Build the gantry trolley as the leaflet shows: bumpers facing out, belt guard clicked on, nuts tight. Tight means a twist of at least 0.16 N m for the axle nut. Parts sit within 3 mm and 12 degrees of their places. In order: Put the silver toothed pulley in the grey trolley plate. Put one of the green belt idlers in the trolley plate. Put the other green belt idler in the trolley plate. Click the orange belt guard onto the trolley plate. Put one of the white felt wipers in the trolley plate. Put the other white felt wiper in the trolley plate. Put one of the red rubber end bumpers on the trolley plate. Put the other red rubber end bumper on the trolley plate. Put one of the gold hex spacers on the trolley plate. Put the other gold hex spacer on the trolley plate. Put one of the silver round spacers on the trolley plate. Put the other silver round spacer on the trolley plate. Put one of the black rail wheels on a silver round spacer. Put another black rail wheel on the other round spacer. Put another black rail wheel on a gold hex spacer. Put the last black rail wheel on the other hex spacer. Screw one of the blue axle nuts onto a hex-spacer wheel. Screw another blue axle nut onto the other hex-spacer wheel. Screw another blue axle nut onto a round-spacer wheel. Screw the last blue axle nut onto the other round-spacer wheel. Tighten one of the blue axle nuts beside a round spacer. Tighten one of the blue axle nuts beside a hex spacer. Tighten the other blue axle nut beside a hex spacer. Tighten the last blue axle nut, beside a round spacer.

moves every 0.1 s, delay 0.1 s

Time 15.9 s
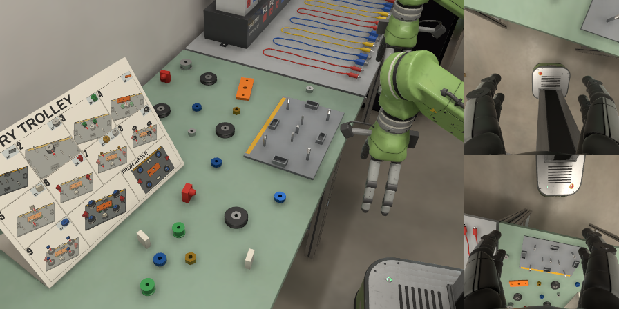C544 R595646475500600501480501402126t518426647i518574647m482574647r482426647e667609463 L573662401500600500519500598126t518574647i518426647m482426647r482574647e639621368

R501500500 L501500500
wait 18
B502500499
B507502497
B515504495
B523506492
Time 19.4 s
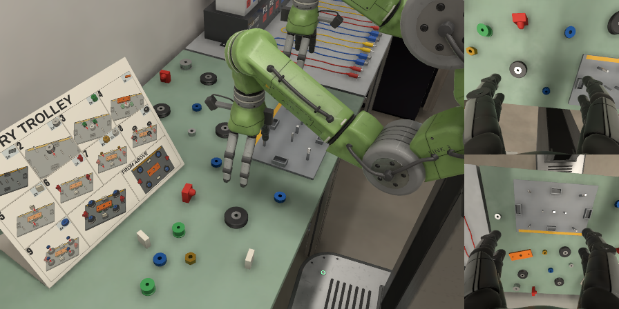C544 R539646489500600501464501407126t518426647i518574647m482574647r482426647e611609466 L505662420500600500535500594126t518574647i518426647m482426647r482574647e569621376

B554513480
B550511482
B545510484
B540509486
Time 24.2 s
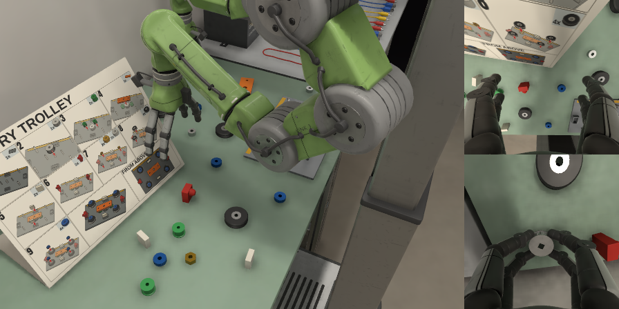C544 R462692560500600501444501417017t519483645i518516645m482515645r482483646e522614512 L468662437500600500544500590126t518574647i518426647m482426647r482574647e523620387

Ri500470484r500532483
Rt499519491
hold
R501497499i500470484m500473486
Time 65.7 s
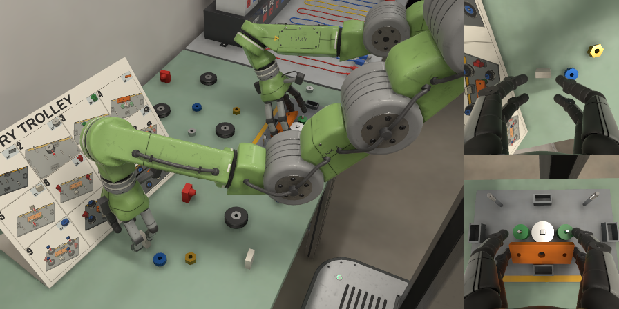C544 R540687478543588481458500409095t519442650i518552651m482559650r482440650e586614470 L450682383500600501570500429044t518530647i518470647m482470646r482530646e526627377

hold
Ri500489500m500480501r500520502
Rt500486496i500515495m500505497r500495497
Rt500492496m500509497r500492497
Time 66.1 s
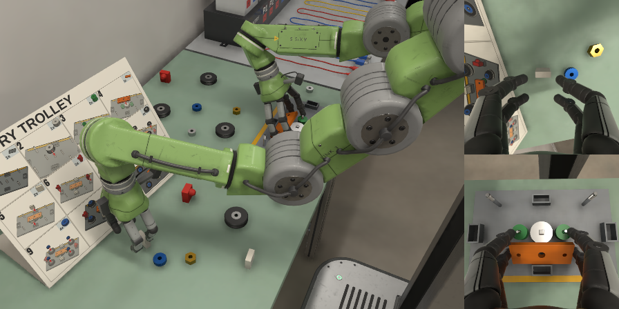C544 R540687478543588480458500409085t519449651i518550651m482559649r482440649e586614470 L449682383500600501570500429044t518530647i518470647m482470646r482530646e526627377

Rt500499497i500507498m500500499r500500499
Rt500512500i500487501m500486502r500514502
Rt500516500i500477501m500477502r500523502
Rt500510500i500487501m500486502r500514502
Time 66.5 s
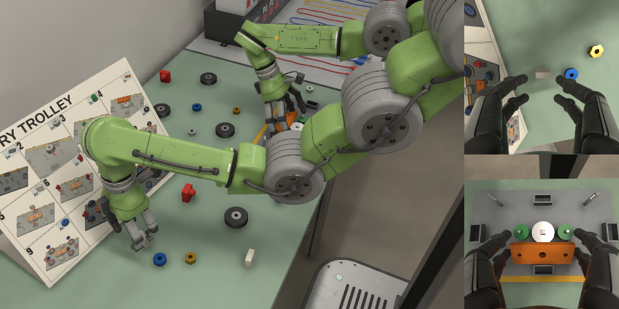C544 R540687478543588481458500409089t519448648i518553648m482560648r482440648e586614470 L450682383500600501570500429044t518530647i518470647m482470646r482530646e526627377

Rt500510499i500485500m500479501r500521501
Rt500509499i500482500m500475501r500524501
Rr500525501
hold
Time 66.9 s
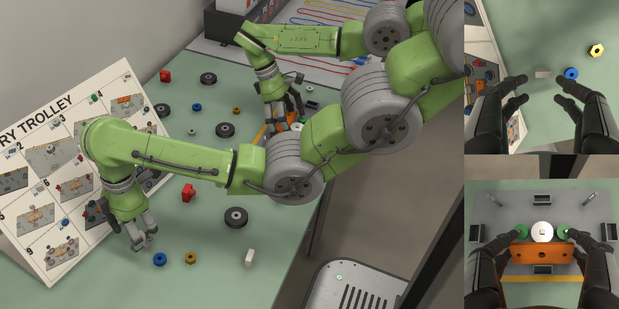C544 R540687478543588481458500409077t519456647i518549648m482559648r482441648e586614470 L450682383500600501570500429044t518530647i518470647m482470646r482530646e526627377

Rt500504500i500485499m500478501r500522501
Rt500503500i500488500m500480501r500520501
Rt500501500i500491500m500483501r500517501
Rt500499500i500494500m500486501r500514501
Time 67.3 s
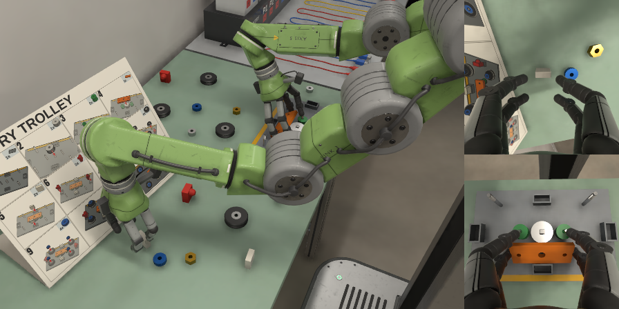C544 R539687478543588480458500409075t518457647i518548648m482559648r482440648e586614470 L450682383500600501570500429044t518530647i518470647m482470646r482530646e526627377

Rt500498500i500497500m500488501r500512501
Rt500497500i500499500m500491501r500510501
Rt500496500i500500501m500493501r500507501
R502497501m500493501r500506501
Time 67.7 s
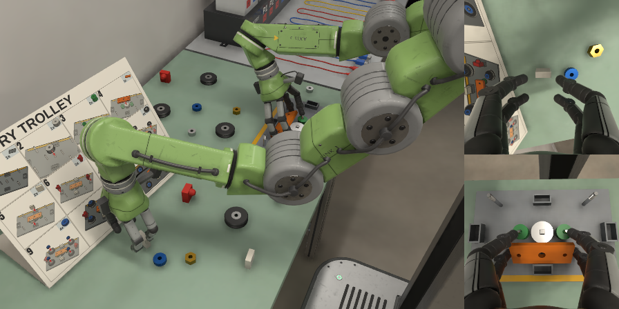C544 R540687478543588480458500409081t518453647i518550648m482560648r482440648e586614470 L450682383500600501570500429044t518530647i518470647m482470646r482530646e526627377

R502494501i500499500m500492501r500508501
R502491500501500502500t500503501i500493500m500487502r500512502
R501500500500500500500t500506501i500489500m500482502r500517502
Rt500506500i500491500
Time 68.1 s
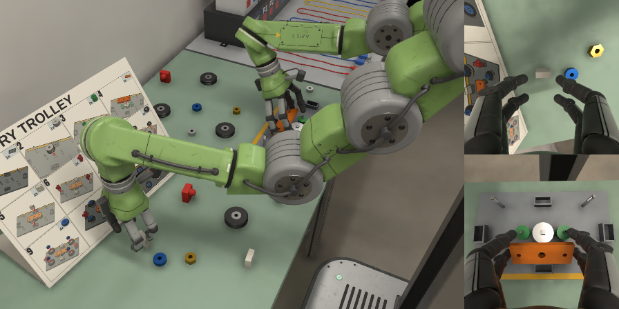C544 R540686478542588481458501409075t518455648i518546649m482559648r482440648e587613470 L450681383500600501570500429044t518530647i518470647m482470646r482530646e526627377

hold
hold
hold
R502497501t500487500i500511498m500497499r500503499
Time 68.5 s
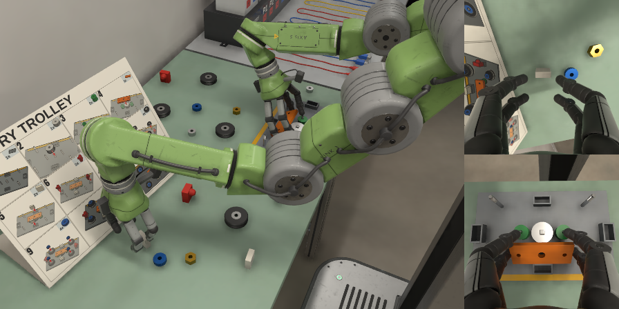C544 R540686478543588480458500409069t518459647i518544648m482559648r482440648e586613470 L450682383500600501570500429044t518530647i518470647m482470646r482530646e526627377

R503493501501500501500i500514498m500494499r500507499
R503491500502500503500m500493498r500508498
R504490499503500506500i500505499m500492499r500510499
R507491497505500510500m500491500r500510500
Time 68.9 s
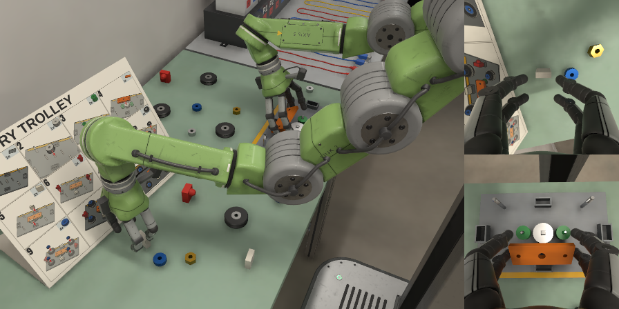C544 R540683478540590482458500409094t518446647i518556647m482560646r482440645e588612470 L450682383500600501570500429044t518530647i518470647m482470646r482530646e526627377

R510492495507500514500i500498500m500489500r500511500
R513495494508500517500r500512501
R515498493508500517500m500487501r500513501
R516501493508500516500m500486502r500514502
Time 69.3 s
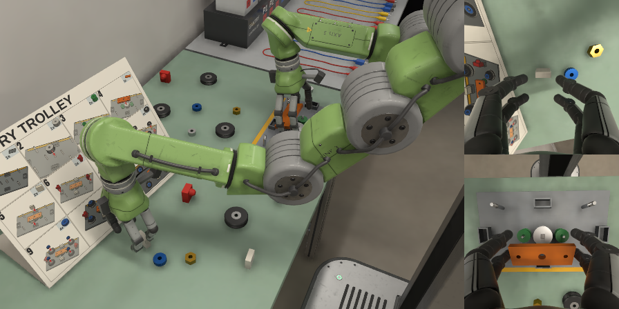C544 R544681476517598493458501409093t518446647i518555646m482560645r482441645e610618463 L450682383500600501570500429044t518530647i518470647m482470646r482530646e526627377

R516502493507500515500m500485502r500515502
R514504494506499513500m500484502r500516502
R511505496505500511500m500483502
R506504498m500482502r500517502
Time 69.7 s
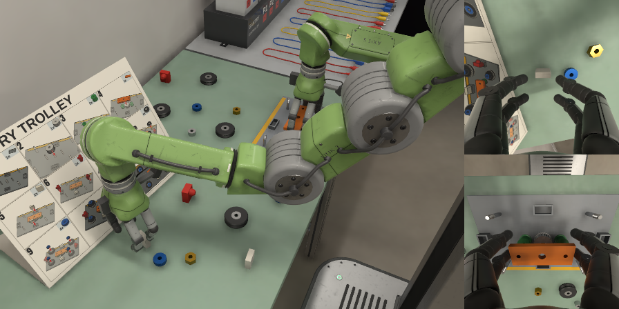C544 R549682474497600503458502409093t518446647i518555646m482560645r482441645e628621460 L450682383500600501570500429044t518530647i518470647m482470646r482530646e526627377

R502503499m500481502r500518502
Rm500480502r500520502
Rm500480502r500521502
Rm500479502r500522502
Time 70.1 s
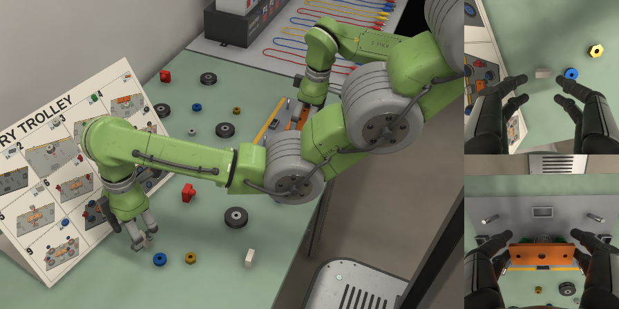C544 R549683474496600504458501409093t518446647i518555646m482559646r482441646e629622459 L450682383500600501570500429044t518530647i518470647m482470646r482530646e526627377

Rm500478502r500522502
Rm500476501r500523501
Rr500524501
R501500500m500475501r500525501
R500502499500499501500m500474501r500526501
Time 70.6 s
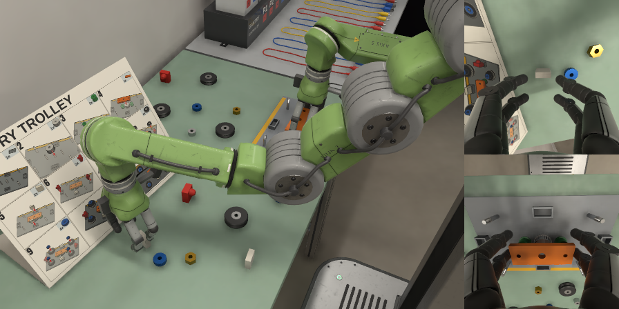C544 R550683473496600504458501409093t518446647i518555646m482559646r482441646e629622459 L450682383500600501570500429044t518530647i518470647m482470646r482530646e526627377

R500503499m500473501r500527501
R500502500m500472500
Rm500471500r500528500
Rm500470500r500529500
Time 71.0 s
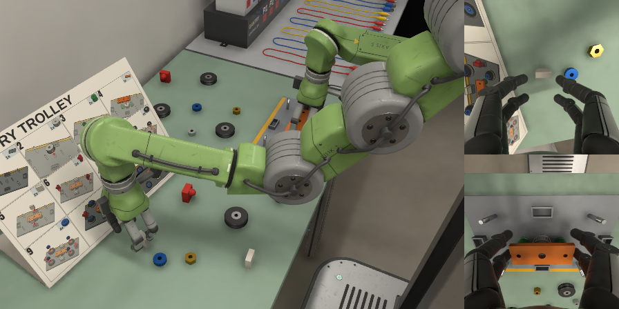C544 R549684473495600504458501409093t518446647i518555646m482559646r482441646e629622459 L450682383500600501570500429044t518530647i518470647m482470646r482530646e526627377

Rm500469500r500530500
hold
Rm500468499r500531499
R501501500m500467499r500532499
R501503499500501500500m500466499r500533499
R501504499m500465499r500534499
R501505499
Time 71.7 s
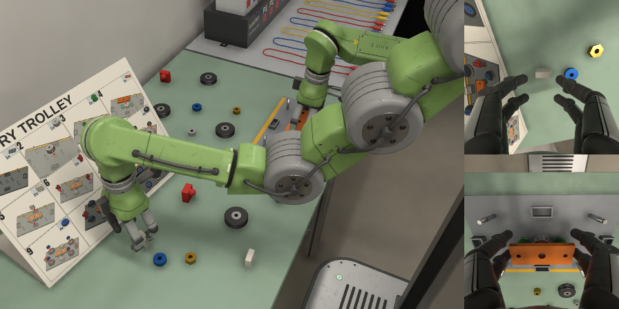C544 R549685473495600504458501409093t518446647i518555646m482559646r482441646e629623459 L450682383500600501570500429044t518530647i518470647m482470646r482530646e526627377

R502505500m500464498r500535498
R502504501m500463498r500536498
R501504501m500462498r500537498
R501504500
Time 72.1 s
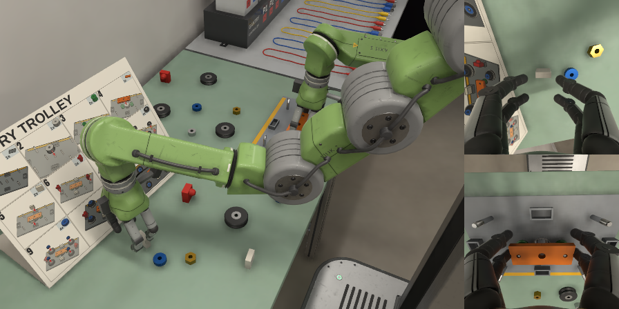C544 R549687473495600504458501409093t518446647i518555646m482559646r482441646e630623459 L450682383500600501570500429044t518530647i518470647m482470646r482530646e526627377

R502504500m500461497r500538497
Rm500460497r500539497
Rm500459497r500540497
R502503500
Rm500458497r500541497
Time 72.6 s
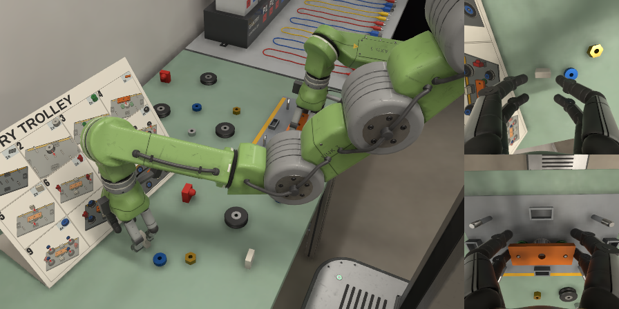C544 R549688473494600504458501409093t518446647i518555646m482559646r482441646e630624459 L450682383500600501570500429044t518530647i518470647m482470646r482530646e526627377

R501500500500500500500r500542497
Rm500457497
Rr500543496
Rm500456496
R501500500r500544496
Rm500455496
Rr500545496
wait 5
R501502500t500496499i500504500m500458498r500542498 L502502499500499500500
R502503500500499499500t500490499i500509500m500464501r500536501 L502505499500498500500
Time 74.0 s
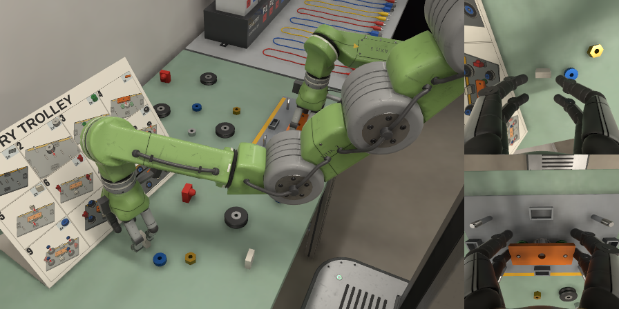C544 R549687473494600504458501409093t518445647i518555646m482559646r482441646e630623459 L450682383500600501570500429044t518530647i518470647m482470646r482530646e526627377

R502503500t500489500i500513500m500469504r500531504 L502509499500498500500
Rt500491500m500471505r500530505 L501510499500498500500
R502504501t500495500m500473505r500528505 L501510500
R502503501m500474504r500527504 L501509501t500496500i500503500m500503500r500497500
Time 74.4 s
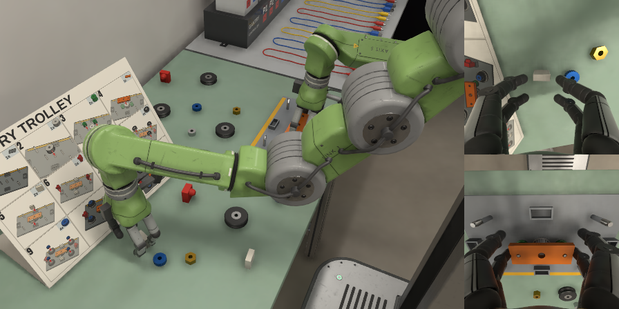C544 R549687473494600504458501409118t518433647i518567646m482559649r482440649e630623459 L450686383500600501573500431044t518530647i518470647m482470646r482530646e527628376

R502494501m500476503r500525503 L501508501t500491500i500509500m500508500r500492500
R501483504m500478503r500523503 L501506501t500487500i500512500m500512500r500488500
R492476520m500479502r500520502 Lt500488500i500512500m500512500r500488500
R485477539m500480502r500518502 L502499499t500494500i500506500m500505500r500495500
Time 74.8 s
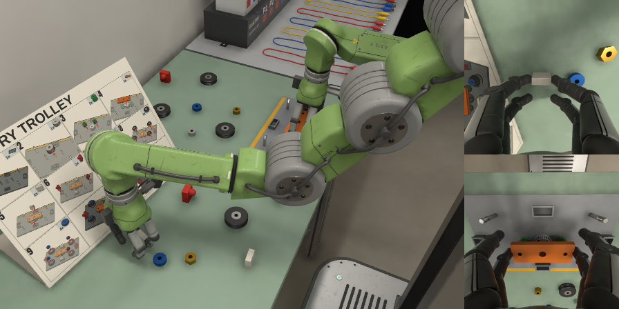C544 R548681477495600504458501409120t518432646i518568646m482560650r482441650e627622459 L450689383501600501572500431027t518520648i518478647m482480647r482520647e527628376

R488486554499500499500m500482501r500516501 Lt500500499i500500499m500505500r500495500
R496493563499500498500m500484501r500515501 Lt500494497i500510496m500504498r500496498
R507495565500500498500m500485500r500513500 Lt500487495i500518493m500512495r500488495
R515494563500501498500m500488500r500512500 Lt500481493i500525490m500519491r500481491
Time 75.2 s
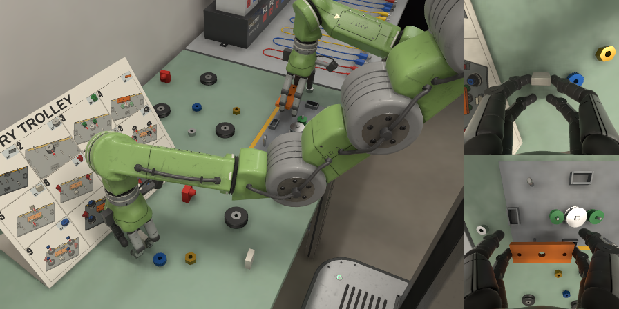C544 R545677498497600502458500409120t518432646i518568646m482560650r482441650e617621462 L450689383500600501573500431026t518520647i518478647m482485646r482515646e527628376

R520493559500501498500m500489500r500510500 Lt500481492i500527489m500517492r500483492
R521494552m500491501r500509501e487491517 L502497500m500511495r500489495e498499500
R518496539501500498500m500493501r500507501 L503487502t500482493m500509496
R513498526m500495501r500506501 L507476506i500527490
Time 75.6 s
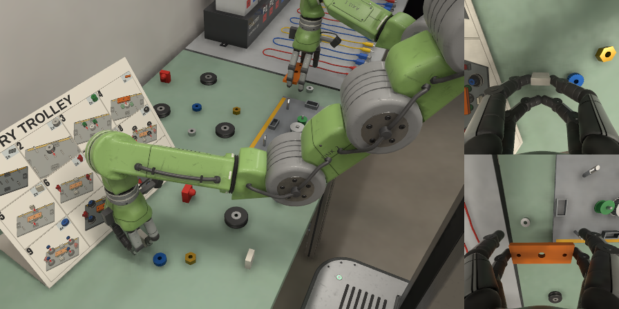C544 R553675524500600500458500409120t518432646i518568646m482560648r482440648e610617470 L450687383500600501573500431024t518518647i518478647m482494642r482506642e527628376

R507499513m500496501r500504501 L517471520500503500500
R503500504m500498500r500503500 L528472535500506500500
Rm500499500r500501500 L535481547500511500500
Rm500500501r500499500 L539491552500516499500t500483493i500526490r500492496
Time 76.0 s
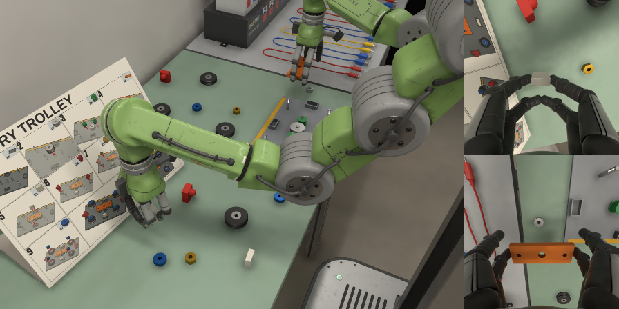C544 R555675527500600501458501409120t518432646i518568646m482561648r482439648e609617471 L458677394499600501568501427024t518518647i518478647m482494642r482506642e532631379

Rm500501500 L541498554500520499500
Rm500502500r500498500 L542501554500522499500
Rm500505499r500496499 L542501554500523499500i500525490m500508496
Rm500506498r500495498 L541499553500523499500
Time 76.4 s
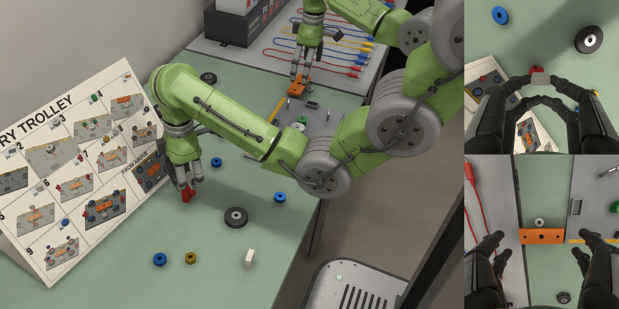C544 R555675527500600501458501409120t518432646i518568646m482562648r482438648e609617471 L476676417499600500543500410024t518518647i518478647m482494642r482506642e543635386

Rr500495498 L541499553501523499500
Rr500497499 L540499553501523499500
L539500552501522499500
L538501552500522499500
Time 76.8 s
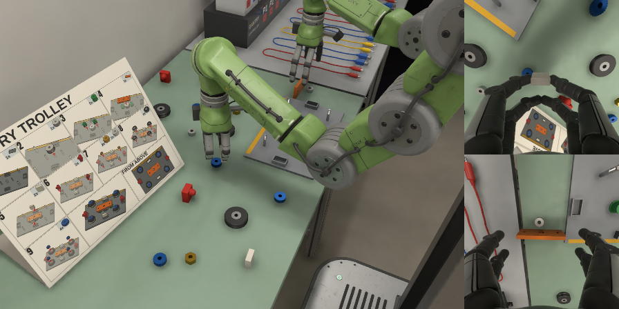C544 R555675527500600501458501409120t518432646i518568646m482567647r482433646e609617471 L493675440500600500511500401024t518518647i518478647m482494642r482506642e550636392

L539501552500523500500
L540500552501523500500
L540500552501522499500
L539499551501520499500
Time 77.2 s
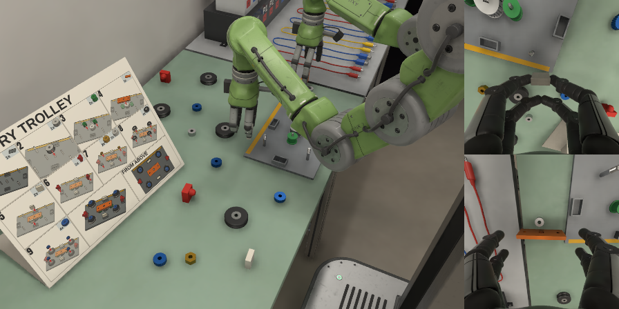C544 R555675528500600501458501409120t518432646i518568646m482568647r482432646e609617471 L510676463500600499478499403024t518518647i518478647m482494642r482506642e553634401

L536502547501516499500
L532506542501511500500
L523507529502505500500
L513507515
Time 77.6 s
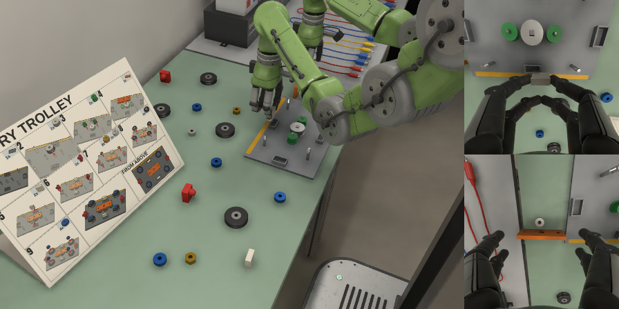C544 R555675528500600501458501409120t518432646i518568646m482568647r482432646e609617471 L525678483500600499458499409024t518518647i518478647m482494642r482506642e557629414

L505507504
L501507499
L500506498
L500504499
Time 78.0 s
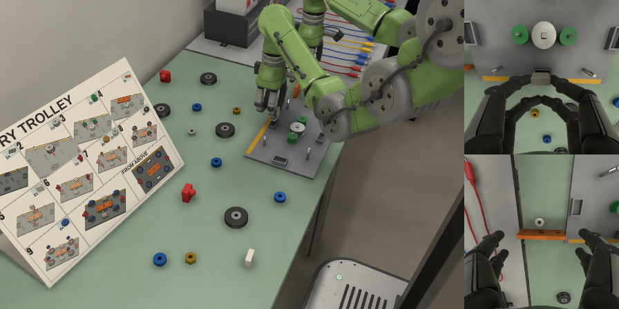C544 R555675527500600501458501409120t518432646i518568646m482568647r482432646e609617471 L526682485500600500458500409024t518518647i518478647m482494642r482506642e557630414

L500502499500501500500
hold
hold
hold
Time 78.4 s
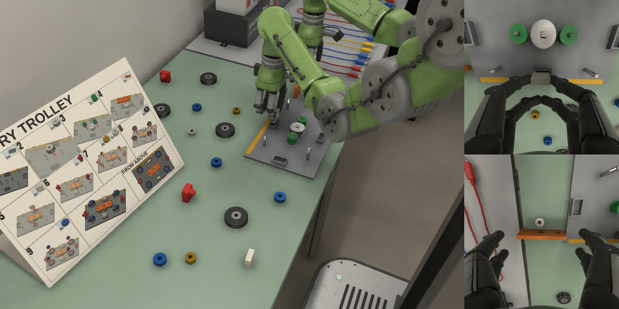C544 R555675528500600501458501409120t518432646i518568646m482568647r482432646e609617471 L526682485500600500457500410024t518518647i518478647m482494642r482506642e557629414

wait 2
R500499498 L500499498
R500498497
L500499498
hold
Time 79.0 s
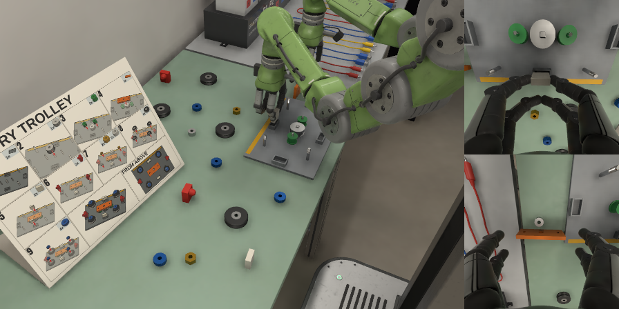C544 R555675527500600501458501409120t518432646i518568646m482568647r482432646e609617471 L526682484500600500457500410024t518518647i518478647m482494642r482506642e557630414

hold
hold
R497501501500483500500t500507500i500494500m500494500r500506500 L495497491
R494502503500466500500t500513500i500488500m500489500r500512500 L488494482
R492502504500460500500t500512500i500488500m500488500r500512500 L480492471
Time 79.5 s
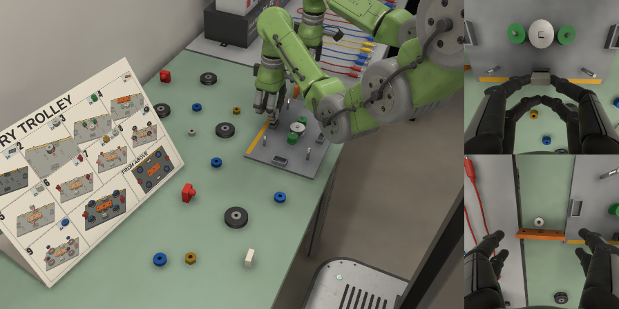C544 R554675528500600501474501403113t518436647i518565647m482564647r482435647e608616472 L524681482500600500457500410024t518518647i518478647m482494642r482506642e557631412

R492502503500460500500t500508500i500488500m500488500r500512500 L474489461
R493502503500460500500t500504500i500489500m500489500r500511500 L471488456
R494502503500460500500t500504500i500495500m500495500r500505500 L470487455
R494502504500460501500t500505500i500495500m500496500r500504500 L471488458
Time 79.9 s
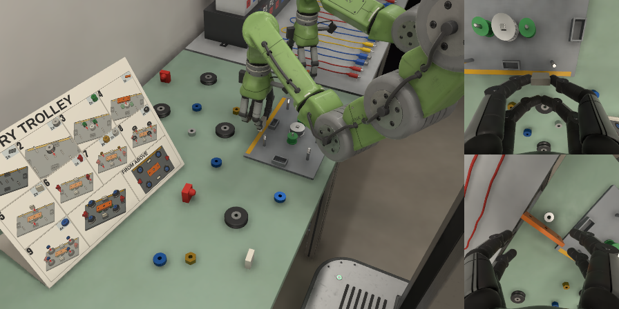C544 R551677529500600500534500406087t518447647i518550646m482550647r482450646e605614475 L513677466501600501457501410024t518518647i518478647m482494642r482506642e554634402

R494502504500460501500t500498500i500497500m500497500r500503500 L474489463
R494502504501460500500t500502501i500487500m500487500r500513500e494492505 L480492472e495500495
R494503502501463500500t500502500i500499500m500499500r500501500 L487494480e495501495
R497509501500477500500t500505500i500497500m500497500r500503500 L493497489
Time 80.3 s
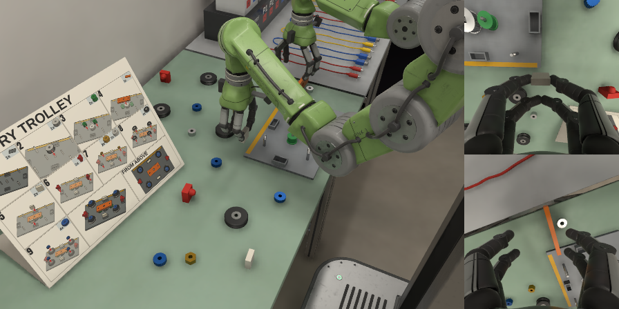C544 R548678531500600500577500436081t518448647i518545647m482545647r482455646e603612477 L503673453501600501457501410024t518518647i518478647m482494642r482506642e553634398

R499514500i500505500m500505500r500495500
R501516499500499501500
R501513499
R501508499
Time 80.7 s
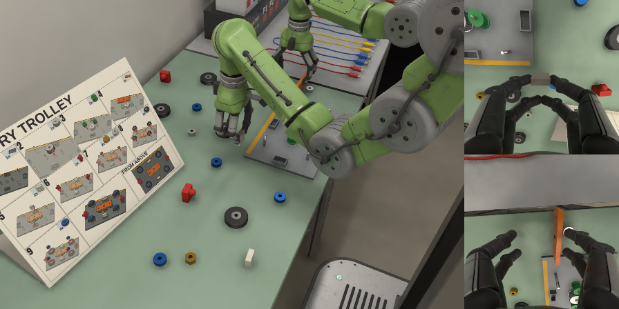C544 R547684531500600500588500453077t518452647i518546647m482546647r482454647e602614478 L501672451501600500457501410024t518518647i518478647m482494642r482506642e552634397

R501504499t500503500i500497500m500497500r500503500
R501502499t500505500i500495500m500495500r500505500
Rt500505500
Rt500504500
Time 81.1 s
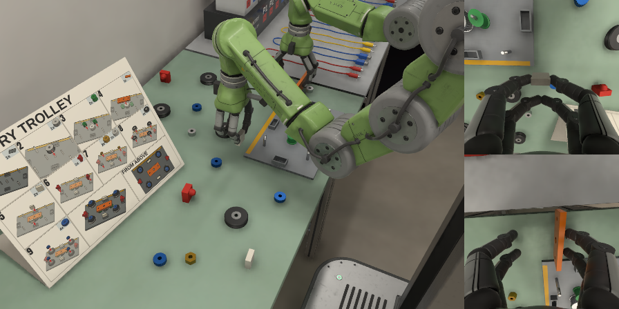C544 R547686531499600500588501453071t518456647i518543647m482543647r482457647e602615478 L501672451500600500457500410024t518518647i518478647m482494642r482506642e552634397

Rt500504500i500493500m500494500r500507500
Rt500501500i500499500m500499500r500501500
Rt500504500i500494500m500494500r500506500
R501499499500499500500t500502500i500498500m500498500r500502500
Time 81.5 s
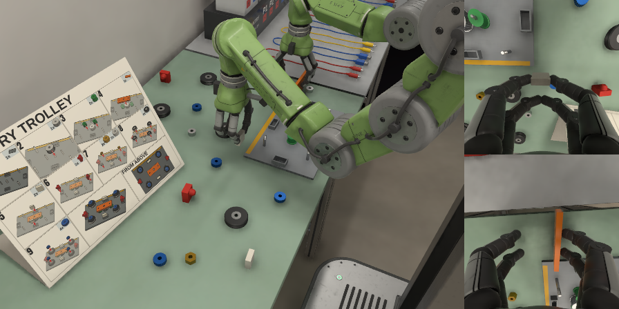C544 R547686531499600500588501453063t518459647i518539647m482539647r482461647e602615478 L501672451500600500457500410024t518518647i518478647m482494642r482506642e552634397

Rt500507500i500492500m500492500r500508500
Rt500511500i500490500m500490500r500510500
Ri500495500m500495500r500505500
Ri500495500m500495500r500505500
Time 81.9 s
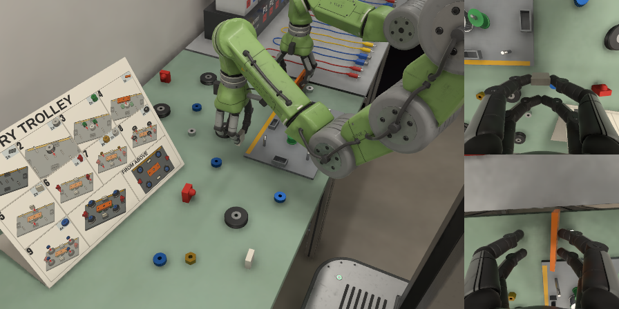C544 R547686531499600500589501454050t518466647i518533647m482533647r482467647e602614478 L501672451500600500457500410024t518518647i518478647m482494642r482506642e552634397

R500499499t500500499i500499500m500499500r500501500
R500495499t500497500i500501500m500500499r500499500
R501491499501501500500t500494500i500505500m500504500r500495500
R501490499t500494500i500506500m500506500r500493500
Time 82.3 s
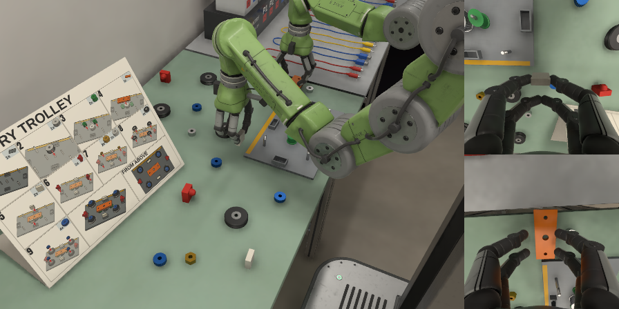C544 R547685531499600500588501453044t518470647i518530647m482530646r482470647e603614478 L501672451500600500457500410024t518518647i518478647m482494642r482506642e552634397

R500492499500500500500t500495500i500505500m500506500
R500495499
Ri500502500
hold
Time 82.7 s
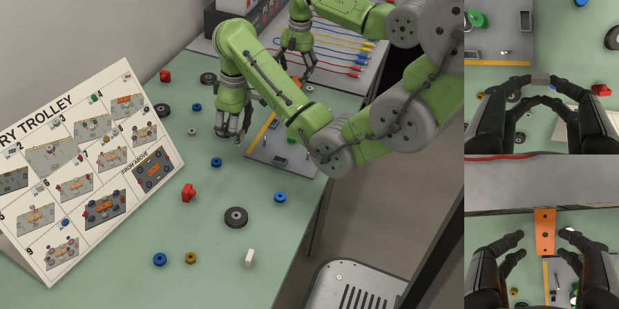C544 R547683531499600500588501453055t518464647i518535647m482536646r482464647e602613478 L501672451500600500457500410024t518518647i518478647m482494642r482506642e552634397

hold
hold
R502502498
R504505497
R504509496
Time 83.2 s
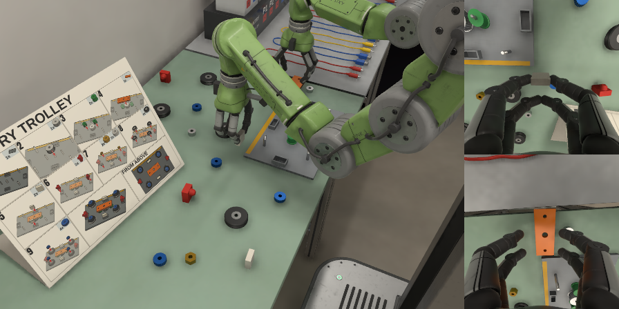C544 R548683531499600500588501453056t518464647i518536647m482536646r482464647e603613478 L501672451500600500457500410024t518518647i518478647m482494642r482506642e552634397

R504512496
R503516497
R501518499t500503500i500497500m500497500r500503500
R501515500t500508500i500491500m500492500r500509500
